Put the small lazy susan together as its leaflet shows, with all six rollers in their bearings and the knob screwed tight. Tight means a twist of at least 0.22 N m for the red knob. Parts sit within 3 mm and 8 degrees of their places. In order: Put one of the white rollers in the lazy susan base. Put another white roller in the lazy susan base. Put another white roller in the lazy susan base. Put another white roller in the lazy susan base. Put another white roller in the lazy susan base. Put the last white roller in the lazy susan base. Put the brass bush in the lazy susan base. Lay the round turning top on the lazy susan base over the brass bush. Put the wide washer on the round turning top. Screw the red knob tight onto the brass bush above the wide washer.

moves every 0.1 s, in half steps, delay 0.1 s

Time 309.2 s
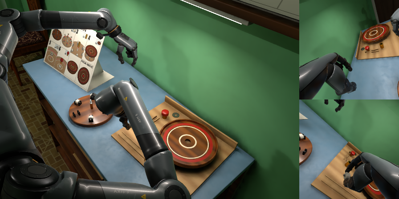C541 R485667410500600499571501570007t516530623i525561625m506545564r487542557e513632316 L480645487500600500401500514020t517479623i526428625m506456575r487460566e371594465

R426502584500488500500e466502599
R429502583502488501500e460502591
R431502584502490501500e456498586
R433508581502490501500e452496581
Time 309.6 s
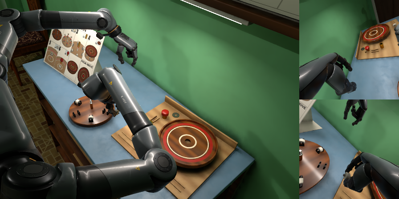C541 R470668429500600499565501576007t516530623i525561625m506545564r487542557e506633338 L480645487500600500401500514020t517479623i526428625m506456575r487460566e371594465

R444520567503490499500e455504561
R464536543503492499500e471510531
R483538520502494501500e490498513
R497530505e503490502
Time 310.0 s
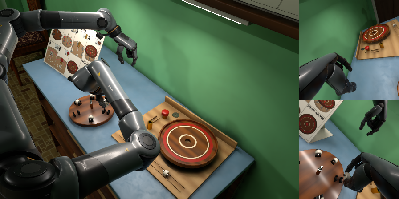C541 R458673443501600499560500580007t516530623i525561625m506545564r487542557e497633351 L480645487500600500401500514020t517479623i526428625m506456575r487460566e371594465

R501518498e506492499
R501508498
hold
hold
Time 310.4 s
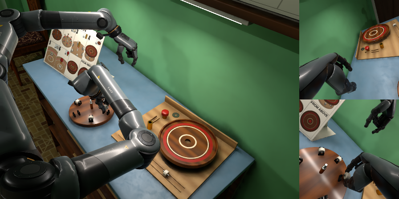C541 R457677444500600500559500581007t516530623i525561625m506545564r487542557e497631352 L480645487500600500401500514020t517479623i526428625m506456575r487460566e371594465

hold
R501502498502508501500
R501506498502514501500e499490506
R499510497
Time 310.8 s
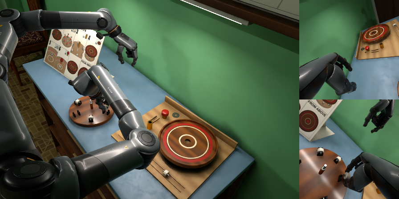C541 R457678444499600500562500579007t516530623i525561625m506545564r487542557e497632352 L480645487500600500401500514020t517479623i526428625m506456575r487460566e371594465

R499514497e503486502
R501518498
R502518501
R500516500
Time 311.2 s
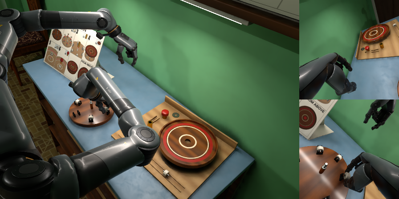C541 R457681443500600500563500577007t516530623i525561625m506545564r487542557e497630352 L480645487500600500401500514020t517479623i526428625m506456575r487460566e371594465

R500512500t505516495m500500499r500501499
hold
hold
hold
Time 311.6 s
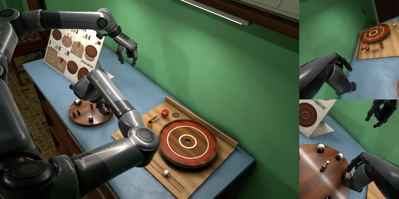C541 R457683443500600500563500577007t516530623i525561625m506545563r486543556e497630352 L480645487500600500401500514020t517479623i526428625m506456575r487460566e371594465

Rt502508498i499493497
Rt499500500i500499500
Rt500499500i500501500
Rt500499500i500502500
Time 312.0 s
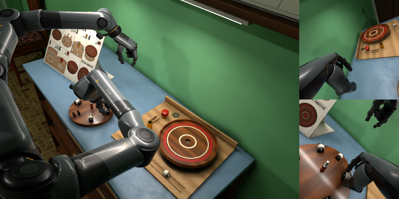C541 R457683443500600500563500577009t516528623i525563625m506545563r486543556e497630352 L480645487500600500401500514020t517479623i526428625m506456575r487460566e371594465

Rt501498500i500502500
Rt500498500i500503500
Rt501493500i501508500m500499504r500498504
Rt501494500m500498507r500497506
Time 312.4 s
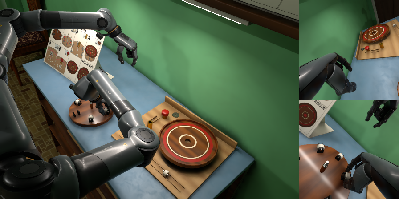C541 R457683443500600500563500577012t516526623i525565625m506545563r486543556e497630352 L480645487500600500401500514020t517479623i526428625m506456575r487460566e371594465

Rt501496500m500499509r500498507
Rr500499506
R500488500m500501505r500500504
R501466498500502500500r500500503
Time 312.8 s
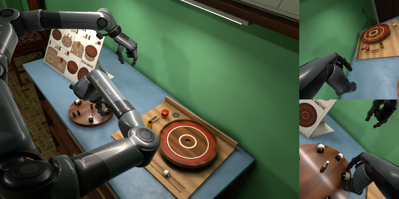C541 R457683443500600500563500577020t517521623i526572625m506543572r487540564e497630352 L480645487500600500401500514020t517479623i526428625m506456575r487460566e371594465

R507446488500504500500
R520430472503506499500
R538438451504510498500e537482459
R555464431504510498500e547492435
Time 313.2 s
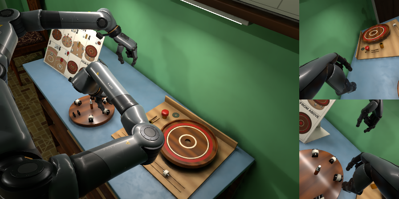C541 R460670440500600502566498575020t517521623i526572625m506544575r487540567e500625351 L480645487500600500401500514020t517479623i526428625m506456575r487460566e371594465

R567486419501510498500e551496419
R571496417501510498500e545496413
R571500417502512497500e540498405
R570502419502512497500
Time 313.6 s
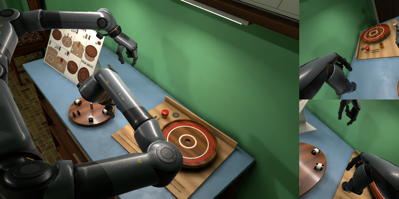C541 R474667423502600505572495570020t517521623i526572625m506544575r487540567e510624334 L480645487500600500401500514020t517479623i526428625m506456575r487460566e371594465

R571502417502510497500
R571502417501510498500
R571502417501510498500
R569504420504510498500e501484390
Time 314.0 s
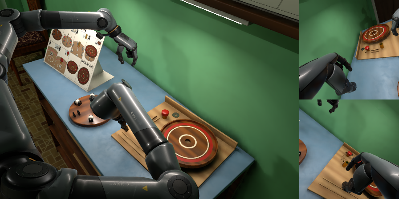C541 R490667405504600507577492564020t517521623i526572625m506544575r487540567e516622312 L480645487500600500401500514020t517479623i526428625m506456575r487460566e371594465

R567502419504510498500e491478390
R564498420502510497500e484468393
R566496416502512497500
R568498413502512497500
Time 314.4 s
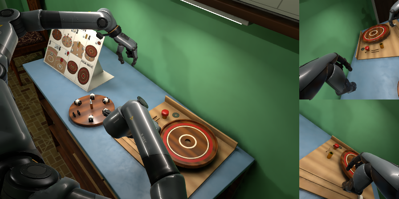C541 R505667387507599509581489557020t517521623i526572625m506544575r487540567e515616288 L480645487500600500401500514020t517479623i526428625m506456575r487460566e371594465

R567508415502510497500
R563520419502510497500
R549534436501508498500
R528546466501506498500
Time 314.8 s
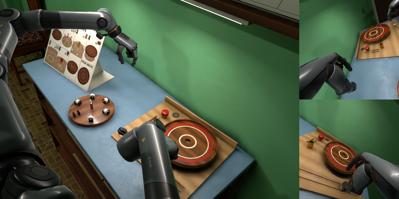C541 R520671368510599510585486550020t517521623i526572625m506544575r487540567e504604264 L480645487500600500401500514020t517479623i526428625m506456575r487460566e371594465

R513546487501506498500
R502534497
R498520499
hold
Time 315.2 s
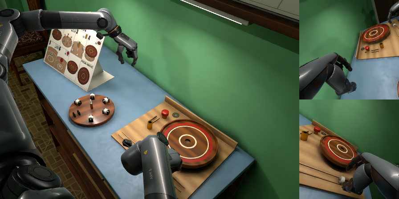C541 R521679366511599511586485548020t517521623i526572625m506544575r487540567e504607264 L480645487500600500401500514020t517479623i526428625m506456575r487460566e371594465

hold
hold
hold
R500504500
R502510501
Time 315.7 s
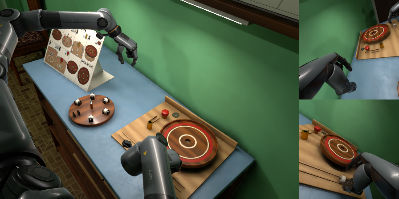C541 R521679366511599511586485548020t517521623i526572625m506544575r487540567e504608264 L480645487500600500401500514020t517479623i526428625m506456575r487460566e371594465

R503516499
R500520500
R500524500
R500522500
